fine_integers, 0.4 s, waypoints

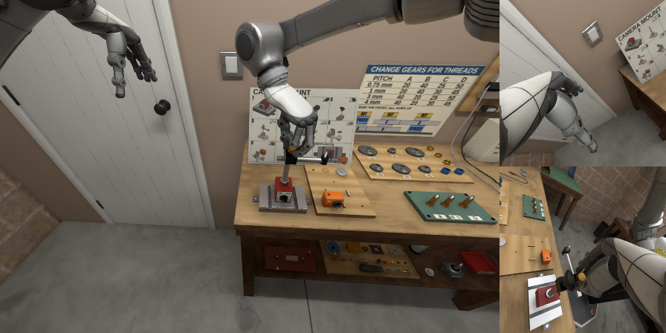R 527 -78 228, 0 0 -100, -67 -75 0, 16, tips 16 35 135, 26 66 136, 7 68 136, -11 44 65. L 585 293 354, 0 0 -100, -100 0 0, 104, tips 9 10 133, 25 -112 135, 7 -113 135, -11 -113 131. Base. Camera 140 6 484, 77 4 -64, 5 -100 0
52722,-7791,22824,29345,-11204,54,1592,1589,3459,13452,2594,6582,13622,679,6760,13611,-1066,4445,6502,58511,29287,35401,22209,-22203,-2,10370,877,990,13309,2492,-11246,13485,652,-11256,13531,-1137,-11325,13129,0,0,0

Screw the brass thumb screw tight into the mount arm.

52722,-7775,22810,30814,-6030,-1,2403,1486,3037,13449,2594,7006,13595,680,7082,13587,-1066,4443,6697,58588,29286,35347,22199,-22195,-9,10370,877,990,13309,2492,-11246,13485,652,-11256,13531,-1137,-11325,13129,9,0,-1
